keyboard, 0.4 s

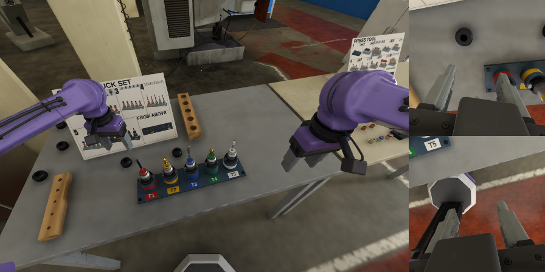R 247 366 228, 0 100 1, 98 0 19, 59. L -300 451 352, 1 100 0, 100 -1 -2, 62. Base. Head 0 49. Camera 1470, 0 75 66, 100 0 0

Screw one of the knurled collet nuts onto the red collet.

L> a20 f62 w14 z3
